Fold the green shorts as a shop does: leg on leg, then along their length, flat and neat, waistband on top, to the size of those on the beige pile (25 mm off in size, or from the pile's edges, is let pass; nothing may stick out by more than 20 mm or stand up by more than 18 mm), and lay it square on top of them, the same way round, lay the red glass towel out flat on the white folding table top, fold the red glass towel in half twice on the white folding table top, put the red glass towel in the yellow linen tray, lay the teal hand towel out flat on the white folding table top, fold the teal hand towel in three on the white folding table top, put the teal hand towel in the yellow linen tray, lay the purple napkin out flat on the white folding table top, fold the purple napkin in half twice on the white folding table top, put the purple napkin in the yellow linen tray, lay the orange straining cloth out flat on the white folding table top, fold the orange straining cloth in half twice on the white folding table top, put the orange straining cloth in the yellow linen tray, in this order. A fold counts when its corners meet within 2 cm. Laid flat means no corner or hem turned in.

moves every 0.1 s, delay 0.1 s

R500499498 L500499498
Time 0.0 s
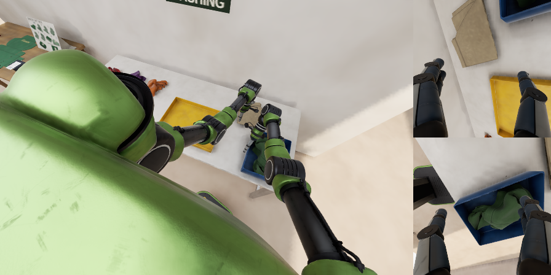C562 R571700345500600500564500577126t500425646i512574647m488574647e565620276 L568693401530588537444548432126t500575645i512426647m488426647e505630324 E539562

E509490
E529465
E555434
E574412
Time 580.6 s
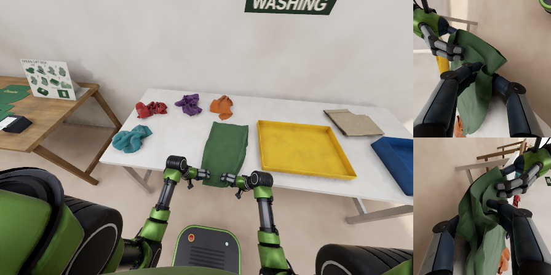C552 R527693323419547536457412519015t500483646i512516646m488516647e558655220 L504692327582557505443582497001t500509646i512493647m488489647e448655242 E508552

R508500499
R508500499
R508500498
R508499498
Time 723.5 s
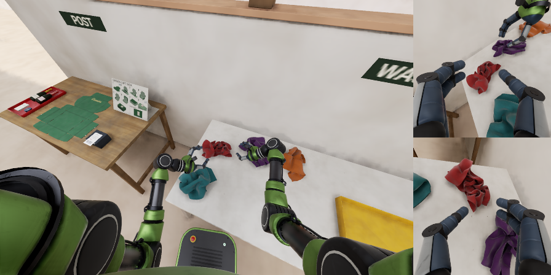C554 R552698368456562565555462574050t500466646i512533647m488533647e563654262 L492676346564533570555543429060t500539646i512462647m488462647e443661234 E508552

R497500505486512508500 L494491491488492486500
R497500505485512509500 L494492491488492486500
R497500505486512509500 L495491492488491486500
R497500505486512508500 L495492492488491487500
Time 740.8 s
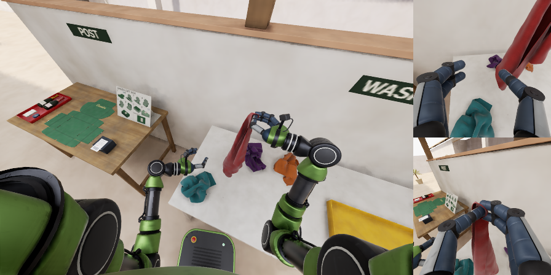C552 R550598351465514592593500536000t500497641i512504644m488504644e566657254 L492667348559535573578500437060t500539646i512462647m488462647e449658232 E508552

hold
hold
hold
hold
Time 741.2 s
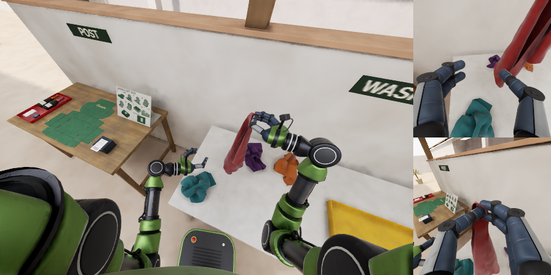C552 R550598351465514592593500536000t500497641i512504644m488504644e566657254 L492667348559535573578500437060t500539646i512462647m488462647e449658232 E508552

hold
hold
hold
hold
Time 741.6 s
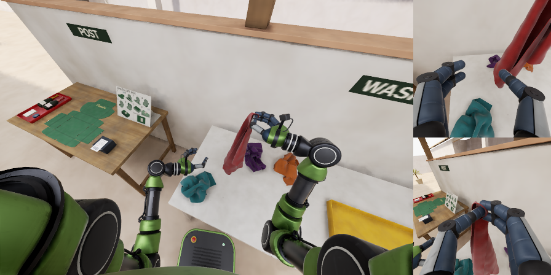C552 R550598351465514592593500536000t500497641i512504644m488504644e566657254 L492667348559535573578500437060t500539646i512462647m488462647e449658232 E508552

hold
hold
hold
hold
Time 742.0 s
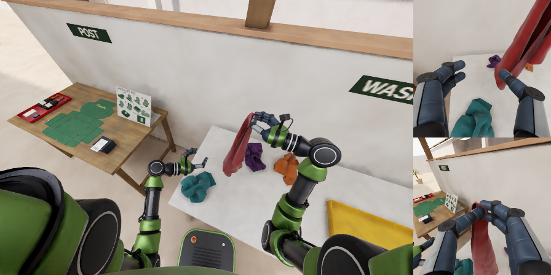C552 R550598351465514592593500536000t500497641i512504644m488504644e566657254 L492667348559535573578500437060t500539646i512462647m488462647e449658232 E508552

hold
hold
hold
hold
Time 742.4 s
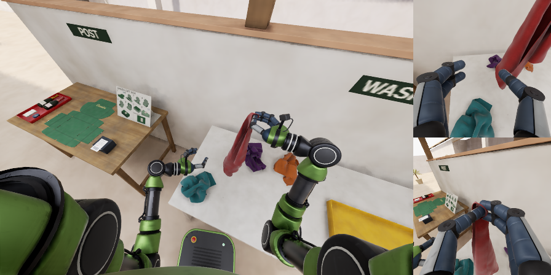C552 R550598351465514592593500536000t500497641i512504644m488504644e566657254 L492667348559535573578500437060t500539646i512462647m488462647e449658232 E508552

hold
hold
hold
hold
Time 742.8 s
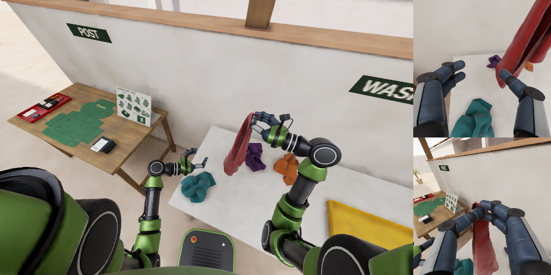C552 R550598351465514592593500536000t500497641i512504644m488504644e566657254 L492667348559535573578500437060t500539646i512462647m488462647e449658232 E508552

hold
hold
hold
hold
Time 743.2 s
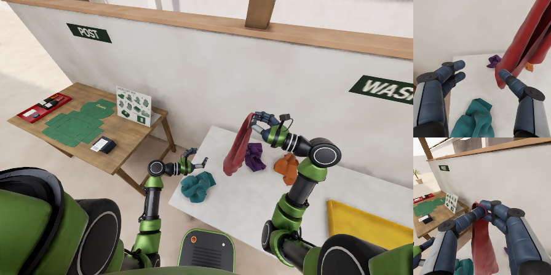C552 R550598351465514592593500536000t500497641i512504644m488504644e566657254 L492667348559535573578500437060t500539646i512462647m488462647e449658232 E508552

hold
hold
hold
hold
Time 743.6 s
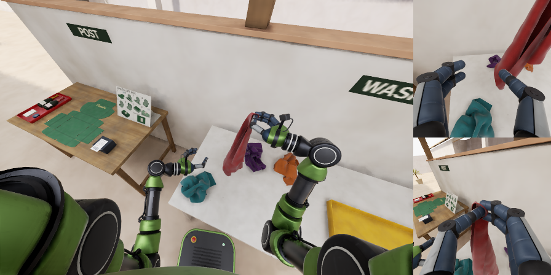C552 R550598351465514592593500536000t500497641i512504644m488504644e566657254 L492667348559535573578500437060t500539646i512462647m488462647e449658232 E508552

hold
hold
hold
hold
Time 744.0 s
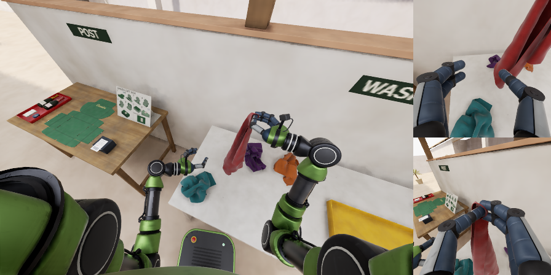C552 R550598351465514592593500536000t500497641i512504644m488504644e566657254 L492667348559535573578500437060t500539646i512462647m488462647e449658232 E508552

hold
hold
hold
hold
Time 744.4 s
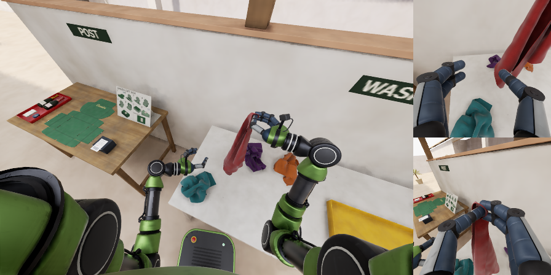C552 R550598351465514592593500536000t500497641i512504644m488504644e566657254 L492667348559535573578500437060t500539646i512462647m488462647e449658232 E508552

hold
hold
hold
hold
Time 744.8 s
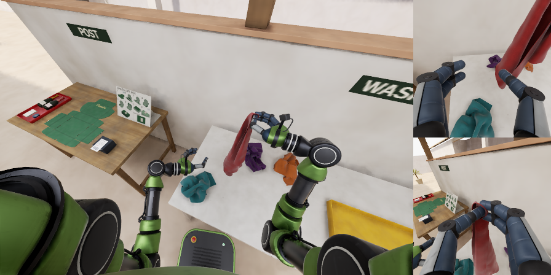C552 R550598351465514592593500536000t500497641i512504644m488504644e566657254 L492667348559535573578500437060t500539646i512462647m488462647e449658232 E508552

hold
hold
hold
R501496498 L503502498501502499500t500499500i500501500
R503492497501500500500 L506504498502505498500m500501500
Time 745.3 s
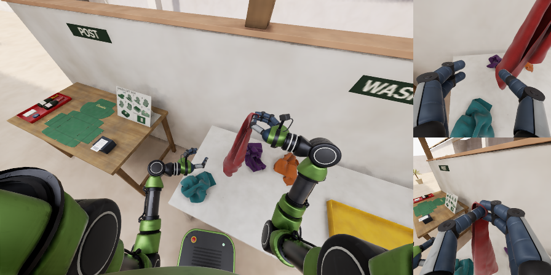C552 R550598351465514592593500536000t500497641i512504644m488504644e566657254 L492667348559535573578500437060t500539646i512462647m488462647e449658232 E508552

R505486496502499501500 L511508497502509497500t500495499i500504500m500504500
R506483496 L515511497502512497500t500498500i500502500m500502500
R507481496502499501500 L518512497503513497500t500494498i500505499m500504499
R507480496502499501500 L518512496503514497500t500499500i500501500m500501500
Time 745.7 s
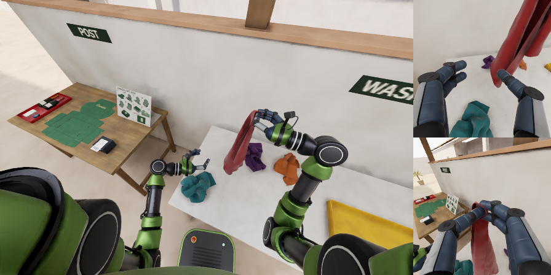C552 R552594350464513592593500537000t500497641i512504644m488504644e567656257 L497670348568531567570499429055t500536646i512464647m488464647e449658235 E508552

R507480496502499501500 L518512496503514497500
R507480495502499501500 L518512496503514496500t500500501i500501500
R508480495502499501500 L518513497503514496500i500501500m500501500
R508480495502499501500 L519513497503515496500m500501500
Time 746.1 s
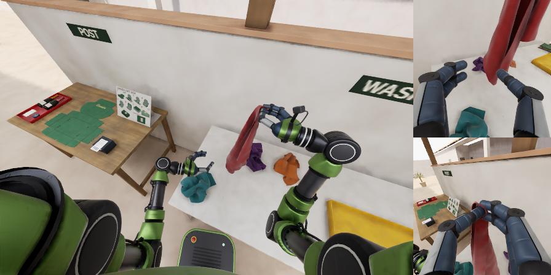C552 R555587349462510592593500538000t500497641i512504644m488504644e571654262 L503675346579525556558500418052t500535646i512466647m488465647e448659242 E508552

R507480496502499501500 L519512497503514497500t500496499i500503499m500504499
R507481496502498501500 L518512497502513497500t500498500i500502500m500503500
R507481495502498501500 L518512497502512497500t500495499i500503500m500503500
R508480495502498501500 L519512497501511496500t500499500
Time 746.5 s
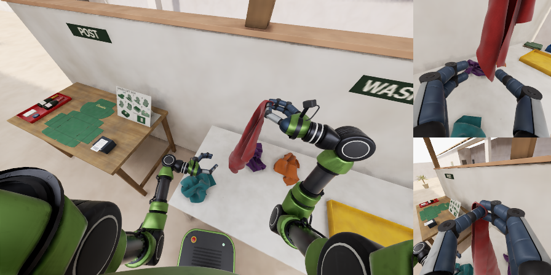C552 R557581348461508592592500540000t500497641i512504644m488504644e575652266 L510679345588520542543500410047t500532645i512468646m488468646e448660250 E508552

R508480495502499501500 L519512496501511496500t500495499i500503500m500503500
R508481495502498500500 L519512496501511496500t500501500i500500501m500500501
R508482495502498500500 L519512496502511496500t500497500i500502500m500503500
R509482495502498501500 L519512496501511497500t500501501i500501500m500501500
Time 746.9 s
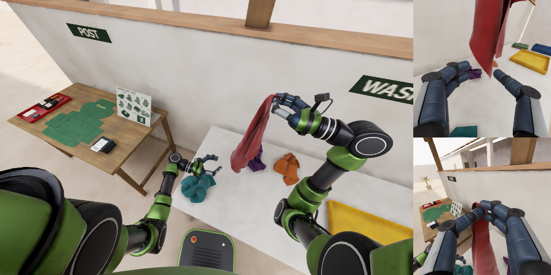C552 R560574346459506591591500541000t500497641i512504644m488504644e580649271 L517684344594515530531500405043t500529645i512470647m488470647e449659258 E508552

R508482495502498501500 L519512496501510497500t500497500i500503499m500503499
R507482495502499501500 L519511497501510497500t500500501i500501500m500501500
R505485496502499501500 L516509497501509497500i500501500m500501500
R504488496 L512507498501507498500t500501500
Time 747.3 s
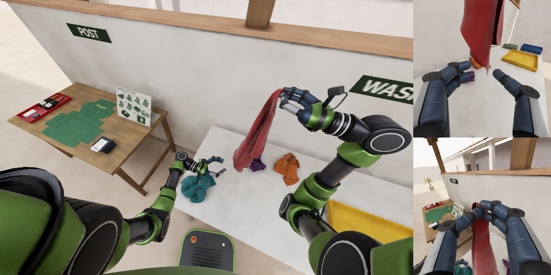C552 R564565347457504590590500543000t500497641i512504644m488504644e586643276 L525685344598510519519500402039t500528646i512472646m488472646e452655268 E508552

L506504498
hold
hold
hold
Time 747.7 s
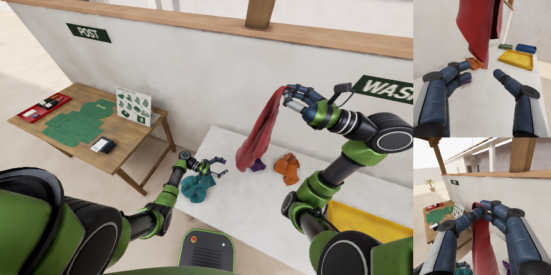C552 R565563346456503590590500544000t500497641i512504644m488504644e587642278 L528687344599509514514500401040t500529646i512472647m488472647e453654272 E508552

hold
R499499499 L499499499500500499500
hold
hold
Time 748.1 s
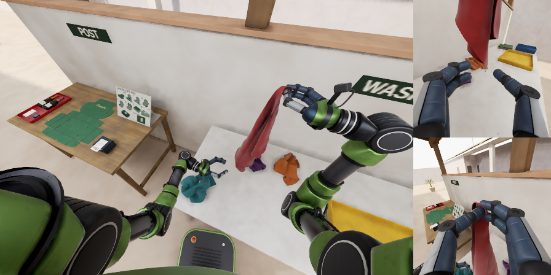C552 R565563346456503590590500544000t500497641i512504644m488504644e588642278 L528686344599509514514500401040t500529645i512472647m488472647e453654273 E508552

hold
hold
hold
hold
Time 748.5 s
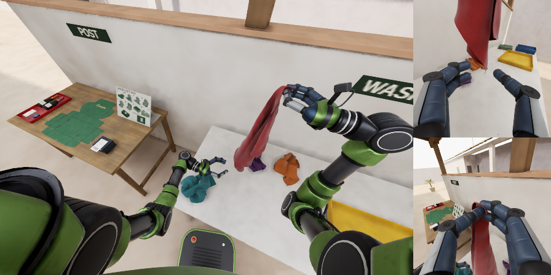C552 R565563346456503590590500544000t500497641i512504644m488504644e588642278 L528686344599508514514500401040t500529645i512472647m488472647e453654273 E508552

hold
hold
hold
hold
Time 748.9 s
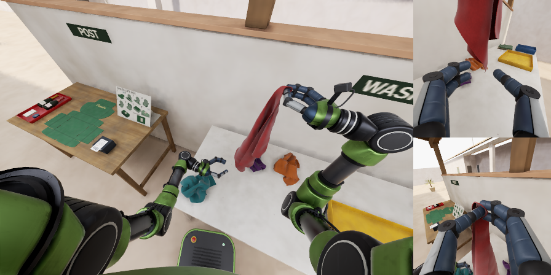C552 R565563346456503590590500544000t500497641i512504644m488504644e588642278 L528686344599508514514500401040t500529645i512472647m488472647e453654273 E508552

hold
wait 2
L500496498
L501492496500501500500t500499500
L503486493t500496499i500503499m500503499
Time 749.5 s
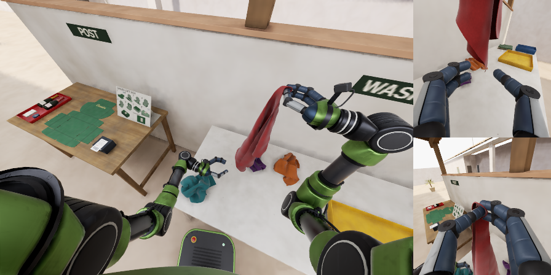C552 R565563346456503590590500544000t500497641i512504644m488504644e588642278 L528686344599508514514500401040t500529645i512472647m488472647e453654272 E508552

L505482491500502499500t500498500i500502500m500502500
L506480491t500494498i500505499m500505499
L508479492500502499500t500500501i500502501m500501501
L510480492500502499500t500495499i500503499m500503499
